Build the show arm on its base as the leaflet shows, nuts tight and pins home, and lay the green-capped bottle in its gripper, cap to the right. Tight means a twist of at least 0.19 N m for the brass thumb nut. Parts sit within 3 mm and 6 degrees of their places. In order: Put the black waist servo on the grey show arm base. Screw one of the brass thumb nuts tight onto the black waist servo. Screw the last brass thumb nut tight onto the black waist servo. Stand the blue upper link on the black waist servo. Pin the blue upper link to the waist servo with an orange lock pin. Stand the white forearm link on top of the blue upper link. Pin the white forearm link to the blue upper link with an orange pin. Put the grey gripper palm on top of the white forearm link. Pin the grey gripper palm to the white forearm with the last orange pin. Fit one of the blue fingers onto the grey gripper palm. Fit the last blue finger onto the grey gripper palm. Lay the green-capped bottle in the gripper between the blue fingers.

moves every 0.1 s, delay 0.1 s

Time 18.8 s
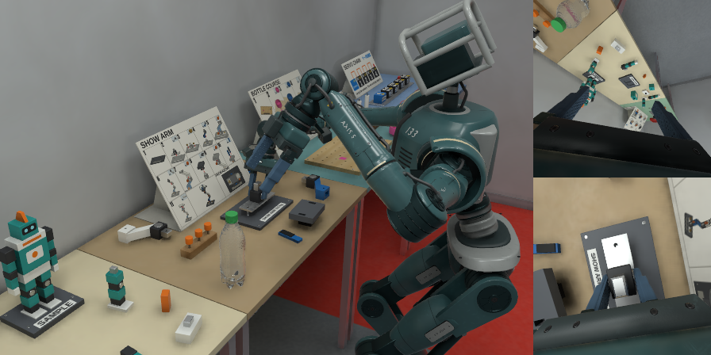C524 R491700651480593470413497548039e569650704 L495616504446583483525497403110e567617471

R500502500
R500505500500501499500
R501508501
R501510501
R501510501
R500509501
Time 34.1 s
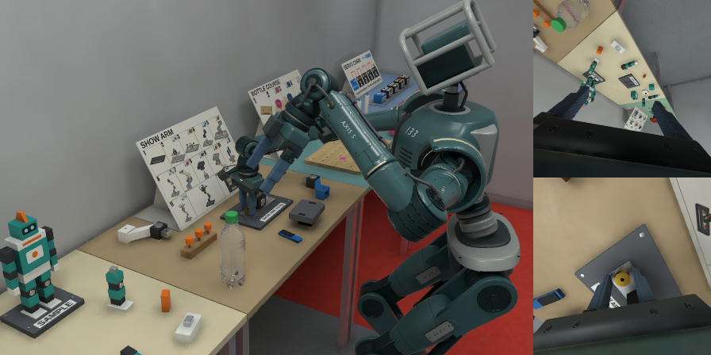C524 R484707639496600500428497569036e552649676 L495616504446583483525497403110e568617471

R500500500501445500500
R500500500501445500500
R500500500501444500500
R500500500501444499500
R500500500501444499500
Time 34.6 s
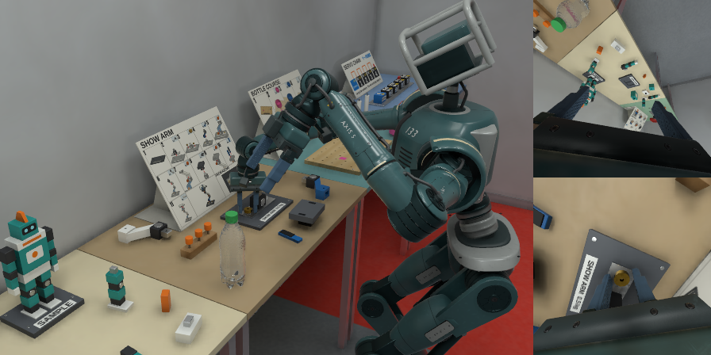C524 R485707638497600499403497476036e551647677 L495616504446583483525497403110e568617471

R500500500501445500500
R500500500500445500500
R500499500500445500500
R500500500501445500500
R500500500501444500500
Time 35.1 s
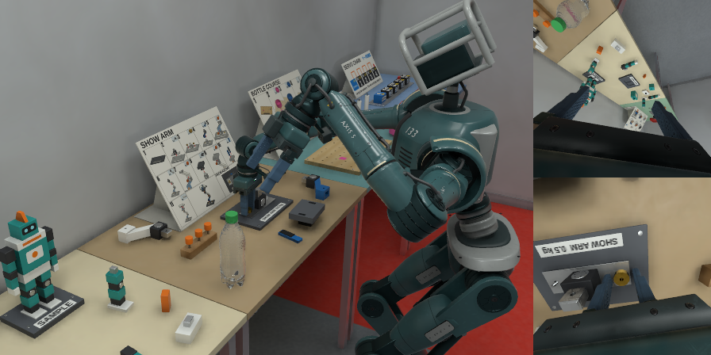C524 R486707639499600498470498405036e551645677 L495616504446583483525497403110e568617471

R500500500501448499500
R500500500501464500500
R500500500501482500464
R500500500500494500500
hold
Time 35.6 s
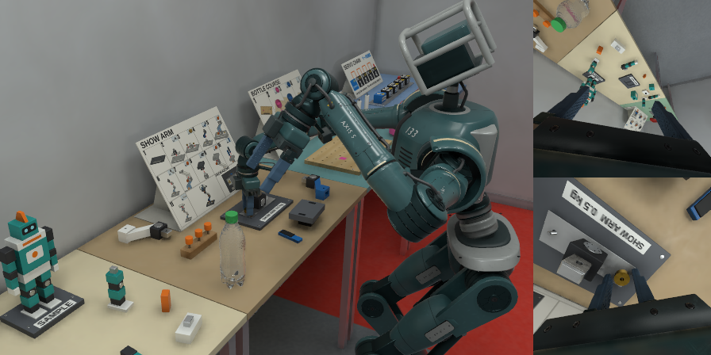C524 R487707640500600500534499406030e551644677 L495616504446583483525497403110e568617471

R500500500500500500500
hold
hold
R500500500500523500500
R500500500499545500500
R500500500499555500500
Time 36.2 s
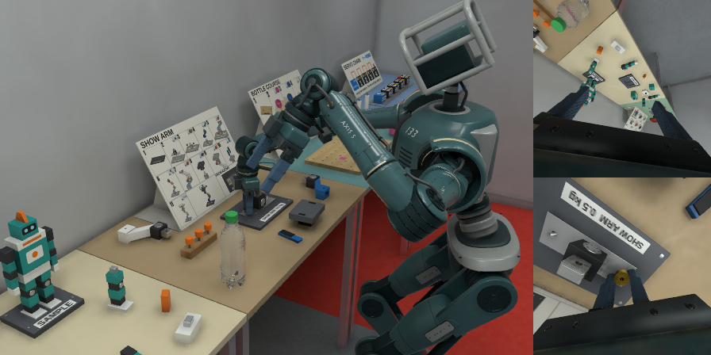C524 R487707640500600499513499401024e551645677 L495616504446583483525497403110e568617471

R500500500499555500500
R500500499499555500500
R500500499499556501500
R500500499499556501500e502506501
R500500499498555501500
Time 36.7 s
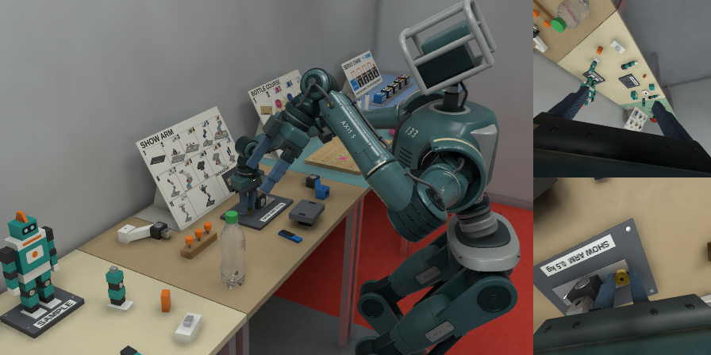C524 R486707639499600499429498429024e551645676 L495616504446583483525497403110e568617471

R500500499498556501500
R499500499498555501500
R499500499499555501500
R499500499499555501500
R499500499499556501500
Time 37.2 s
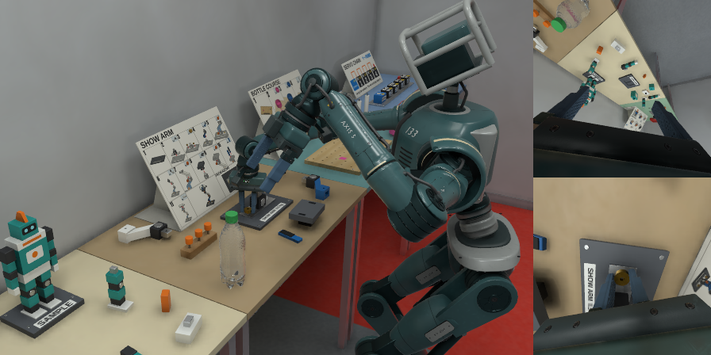C524 R484707639497600500403497523024e551647676 L495616504446583483525497403110e568617471

R499500500499556501500
R500499500499555501500
R500499500499556501500
R500499500499555500500
R500499500499555500500
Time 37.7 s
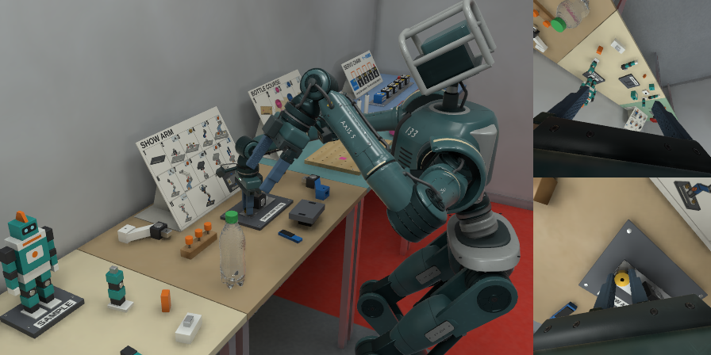C524 R483707640497600501469498595023e552649676 L495616504446583483525497403110e567617471

R500499499499556500500
R500499499499556500500
R500499499499556501500
R500499499498555501500e501508499
R500499499498555501500
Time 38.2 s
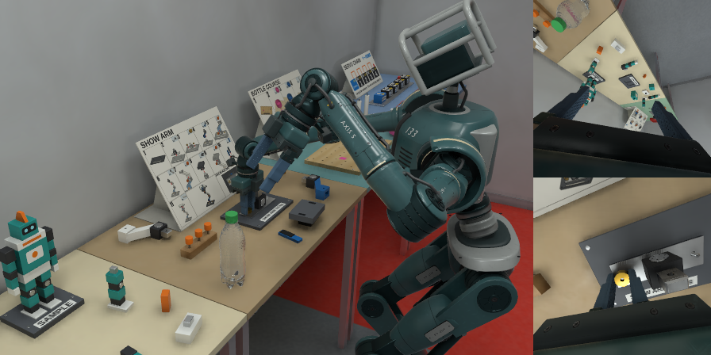C524 R484707642499600503572498569023e552652675 L495616504446583483525497403110e567617471

R500499498498555501500
R500499498498556501500
R499499498498556501500
R499499498499556501500
R499499498499552501500
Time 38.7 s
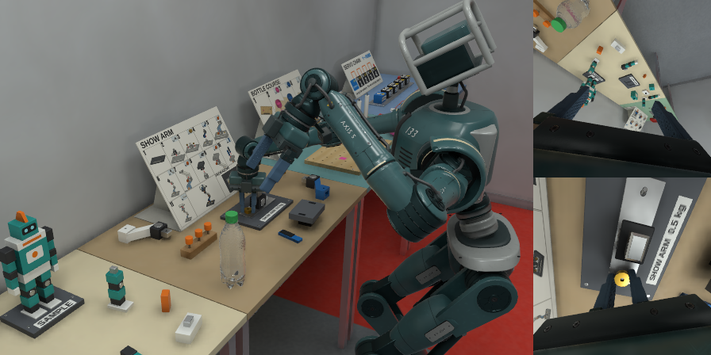C524 R486707642501600502599499485023e552654674 L495616504446583483525497403110e567617471

R499499498499536501500
R499499499499517501515
R499499499499506501513
hold
hold
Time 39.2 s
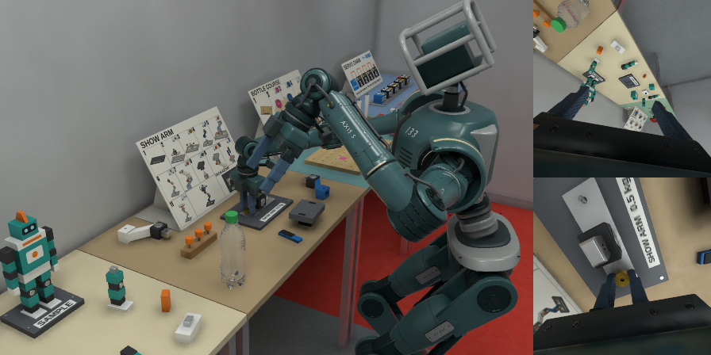C524 R487708641502600501576499435023e553655674 L495616504446583483525497403110e568617471

hold
hold
hold
R500501500
R500501500500496500500
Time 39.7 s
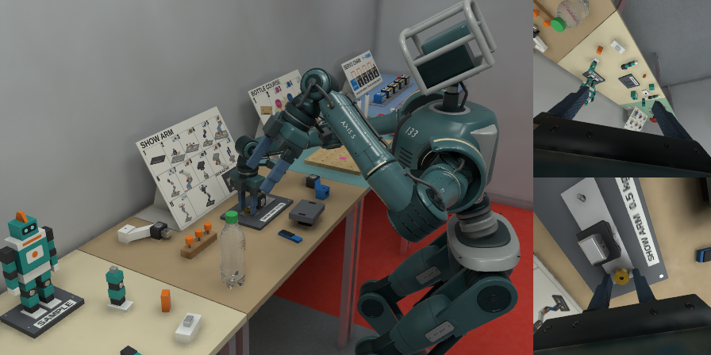C524 R486707641501600500576500435036e553655674 L495616504446583483525497403110e568617471

R500501500500477500500
R500501500501457500500
R500500501501447500500
R500499500500444500500
R500500500501444500500
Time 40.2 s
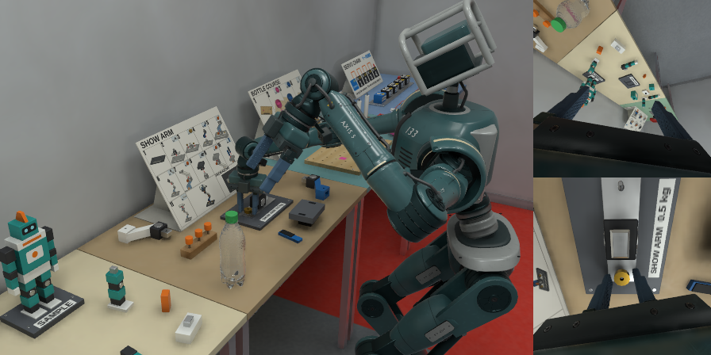C524 R486707642500600502600500492036e552653675 L495616504446583483525497403110e568617471

R500501500501444500500
R500500500501445500500
R500500501501445500500
R500500500501444500500
R500500500500444500500
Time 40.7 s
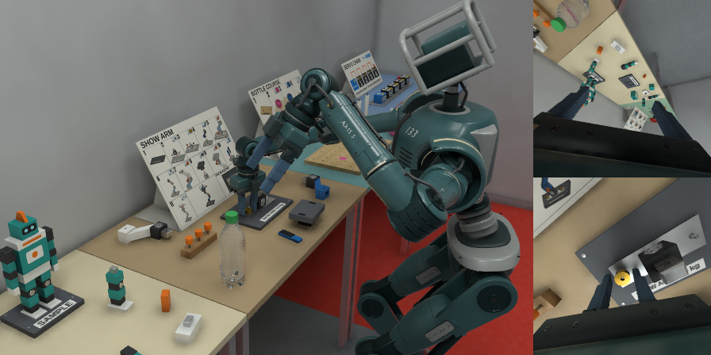C524 R484708642498600503567499574036e552651676 L495616504446583483525497403110e568617471

R500499500500444500500
R500500500501444500500
R500500500501444500500
R500500499501444500500
R500500500501445500500
